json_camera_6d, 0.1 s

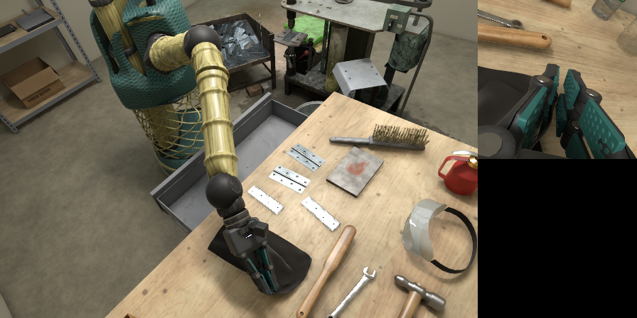R 63 284 687, 42 91 -6, -85 37 -37, 9. Camera 1673, -13 -62 -77
{"arm": {"position": [0.063, 0.284, 0.687], "rotation": [0.311, -0.210, -0.927, -0.853, 0.369, -0.370], "gripper": 0.009}}

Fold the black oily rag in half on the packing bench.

{"arm": {"position": [0.063, 0.284, 0.687], "rotation": [0.312, -0.209, -0.927, -0.853, 0.368, -0.370], "gripper": 0.010}}
